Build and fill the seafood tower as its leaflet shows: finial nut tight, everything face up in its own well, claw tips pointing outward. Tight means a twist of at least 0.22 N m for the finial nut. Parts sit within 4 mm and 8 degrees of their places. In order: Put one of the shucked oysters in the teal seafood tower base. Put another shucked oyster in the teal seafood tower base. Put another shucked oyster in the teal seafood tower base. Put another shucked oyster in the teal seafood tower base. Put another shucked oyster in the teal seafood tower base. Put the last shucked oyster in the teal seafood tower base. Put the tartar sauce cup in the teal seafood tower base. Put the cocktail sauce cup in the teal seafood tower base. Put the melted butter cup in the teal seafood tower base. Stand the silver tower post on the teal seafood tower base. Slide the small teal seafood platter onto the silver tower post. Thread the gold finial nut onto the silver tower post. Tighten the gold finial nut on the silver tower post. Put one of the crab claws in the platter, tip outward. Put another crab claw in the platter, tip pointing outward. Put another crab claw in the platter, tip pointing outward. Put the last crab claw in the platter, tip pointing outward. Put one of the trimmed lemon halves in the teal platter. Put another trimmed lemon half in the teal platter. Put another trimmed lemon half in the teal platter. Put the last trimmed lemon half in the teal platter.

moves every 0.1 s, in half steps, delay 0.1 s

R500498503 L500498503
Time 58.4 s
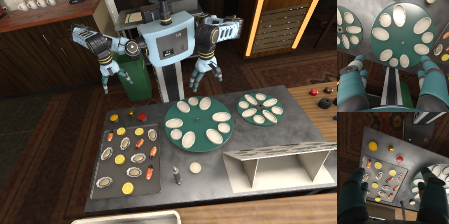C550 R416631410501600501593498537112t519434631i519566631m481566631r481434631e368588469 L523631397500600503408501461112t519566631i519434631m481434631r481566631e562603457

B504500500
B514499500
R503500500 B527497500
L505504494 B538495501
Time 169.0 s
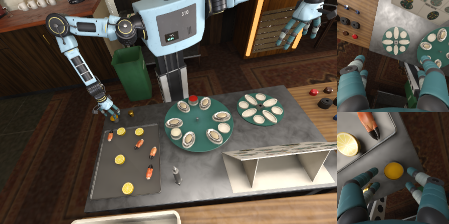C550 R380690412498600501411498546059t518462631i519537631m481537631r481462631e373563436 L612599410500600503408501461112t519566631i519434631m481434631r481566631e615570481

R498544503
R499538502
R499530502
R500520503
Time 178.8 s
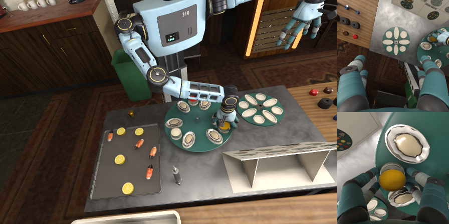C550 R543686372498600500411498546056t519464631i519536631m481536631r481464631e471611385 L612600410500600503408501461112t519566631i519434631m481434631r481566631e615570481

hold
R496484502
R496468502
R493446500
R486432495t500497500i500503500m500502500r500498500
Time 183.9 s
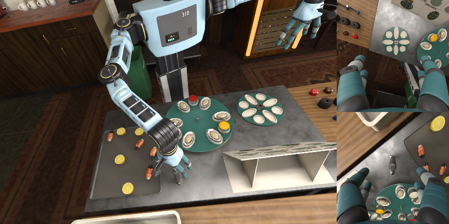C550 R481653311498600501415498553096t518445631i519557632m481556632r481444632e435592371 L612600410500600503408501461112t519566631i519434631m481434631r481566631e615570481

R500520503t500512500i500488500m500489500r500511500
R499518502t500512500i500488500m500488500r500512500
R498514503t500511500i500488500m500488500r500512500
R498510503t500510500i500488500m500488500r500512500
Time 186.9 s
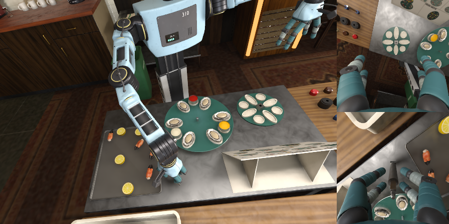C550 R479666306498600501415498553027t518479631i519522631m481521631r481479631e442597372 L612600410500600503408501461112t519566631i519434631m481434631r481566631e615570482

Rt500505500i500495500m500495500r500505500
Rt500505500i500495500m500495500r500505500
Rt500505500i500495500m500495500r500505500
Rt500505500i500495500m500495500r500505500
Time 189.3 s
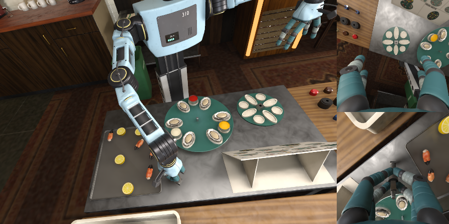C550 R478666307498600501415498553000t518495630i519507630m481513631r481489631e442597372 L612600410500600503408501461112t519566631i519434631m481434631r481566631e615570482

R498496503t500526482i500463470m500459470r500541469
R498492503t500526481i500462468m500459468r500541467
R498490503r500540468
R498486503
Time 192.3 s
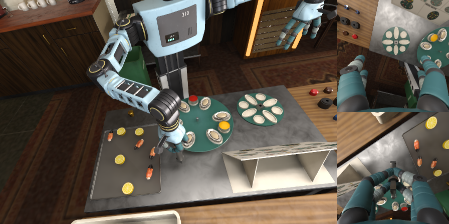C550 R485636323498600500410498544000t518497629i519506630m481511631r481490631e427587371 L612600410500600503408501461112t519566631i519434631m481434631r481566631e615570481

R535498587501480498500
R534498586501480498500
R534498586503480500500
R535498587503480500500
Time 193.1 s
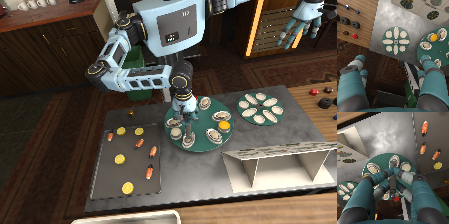C550 R497635350498600499403498522000t518497629i519506630m481511631r481490631e425589372 L612600410500600503408501461112t519566631i519434631m481434631r481566631e615570481

R533500583503480500500
R533498583501480498500
R532498582501480498500
R532496582501480498500
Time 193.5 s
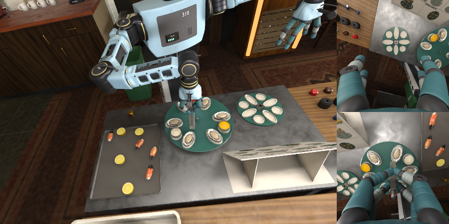C550 R503636364498600499401498511000t518497629i519506630m481511631r481490631e428589371 L612600410500600503408501461112t519566631i519434631m481434631r481566631e615570481

R531496579502482501500
R529498573502484501500
R526500563500486500500
R520506551501488498500
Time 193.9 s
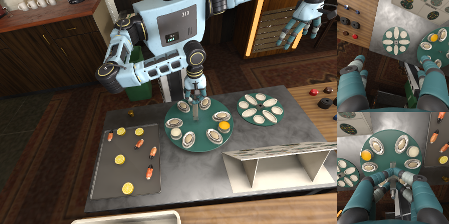C550 R509636377498600499400498501000t518497629i519506630m481511631r481490631e434590371 L612600410500600503408501461112t519566631i519434631m481434631r481566631e615570481

R513510539501490498500
R505512524
R501510513
hold
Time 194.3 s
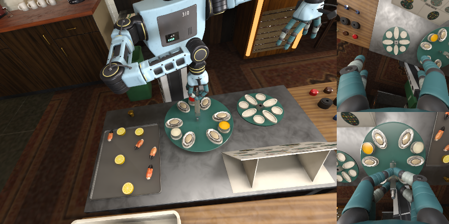C550 R511637382498600499400498496000t518497629i519506630m481511631r481490631e437591371 L612600410500600503408501461112t519566631i519434631m481434631r481566631e615570481

hold
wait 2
R496502502
R496508502
R496514502
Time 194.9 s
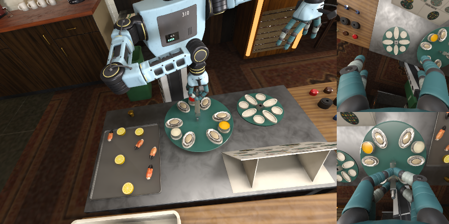C550 R511638383498600499400498495000t518497629i519506630m481511631r481490631e437592371 L612600410500600503408501461112t519566631i519434631m481434631r481566631e615570481

R496518502
R496520502
R496522502
R497520500
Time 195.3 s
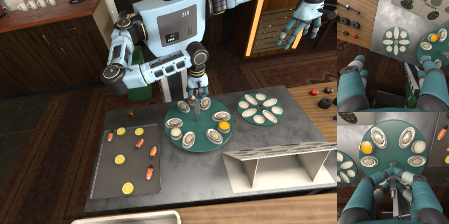C550 R511641383498600500400498495000t518497629i519506630m481511631r481490631e437593371 L612600410500600503408501461112t519566631i519434631m481434631r481566631e615570481

R497516500
R497510500
R496506502
hold
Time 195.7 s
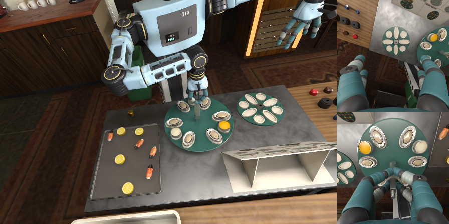C550 R511645383498600500400498495000t518497629i519506630m481511631r481490631e437595371 L612600410500600503408501461112t519566631i519434631m481434631r481566631e615570481

hold
hold
R498500503
hold
R496502502
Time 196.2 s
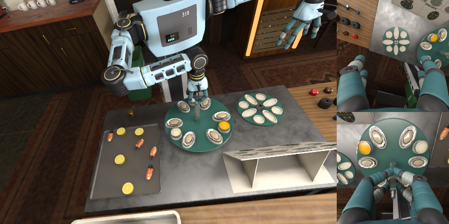C550 R511645383498600499400498495000t518497629i519506630m481511631r481490631e437595371 L612600410500600503408501461112t519566631i519434631m481434631r481566631e615570481

R496504502
R496504502
R497504500
R497504500
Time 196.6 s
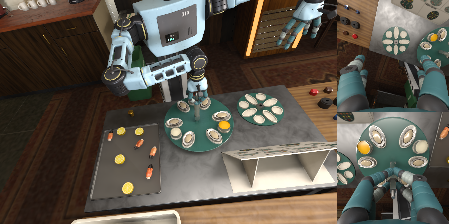C550 R511646383498600499400498495000t518497629i519506630m481511631r481490631e437595371 L612600410500600503408501461112t519566631i519434631m481434631r481566631e615570481

R499504502
R499502502
hold
R497500500
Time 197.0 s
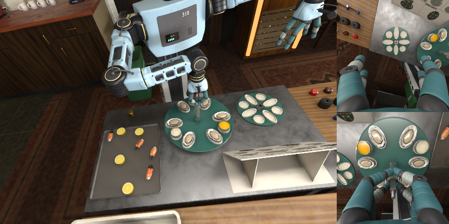C550 R511647383498600499400498495000t518497629i519506630m481511631r481490631e437596371 L612600410500600503408501461112t519566631i519434631m481434631r481566631e615570481

hold
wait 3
R497500500
R496502502
R496506502
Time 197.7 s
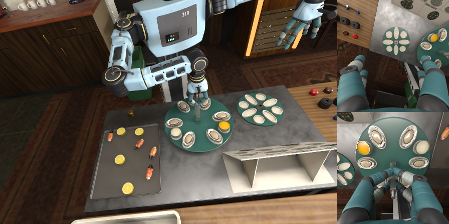C550 R511648383498600499400498495000t518497629i519506630m481511631r481490631e437596371 L612600410500600503408501461112t519566631i519434631m481434631r481566631e615570481

R496508502
R499510502
R499510502
R499510502
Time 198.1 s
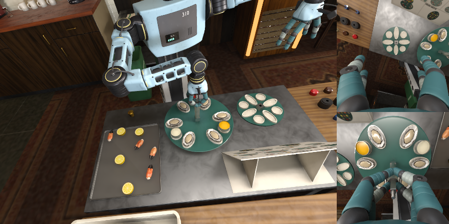C550 R511650383498600499400498495000t518497629i519506630m481511631r481490631e436597372 L612600410500600503408501461112t519566631i519434631m481434631r481566631e615570481

R498510503
R496510502
R496508502
R496506502
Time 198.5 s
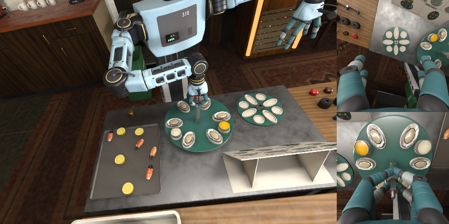C550 R511652383498600499400498495000t518497629i519506630m481511631r481490631e437597372 L612600410500600503408501461112t519566631i519434631m481434631r481566631e615570481

R496504502
R496504502
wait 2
R497506500
R497508500
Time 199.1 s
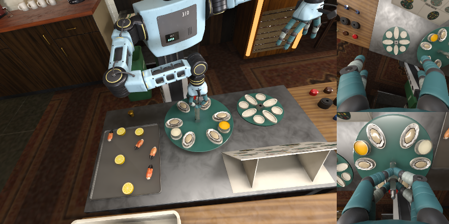C550 R511652383499600500400499495000t518497629i519506630m481511631r481490631e436598372 L612600410500600503408501461112t519566631i519434631m481434631r481566631e615570481

hold
R496510502
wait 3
R497508500
R497504500
R496502502
R496498502
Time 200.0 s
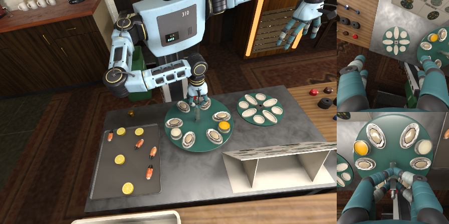C550 R511652383498600500400498495000t518497629i519506630m481511630r481490630e436598372 L612600410500600503408501461112t519566631i519434631m481434631r481566631e615570481

R496496502
R496494502
hold
hold
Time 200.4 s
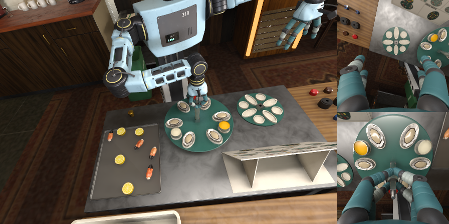C550 R511652383498600500400498495000t518497629i519506630m481511630r481490630e436598372 L612600410500600503408501461112t519566631i519434631m481434631r481566631e615570481

hold
R499496502
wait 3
R496500502
R496504502
R497506500
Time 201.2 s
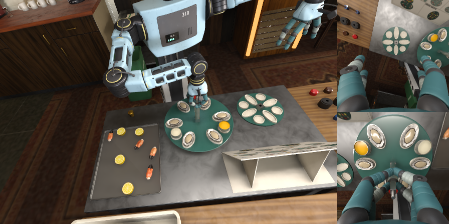C550 R511652383498600499400498495000t518497629i519506630m481511630r481490630e436598372 L612600410500600503408501461112t519566631i519434631m481434631r481566631e615570481

R497508500
R497510500
R497514500
R497516500
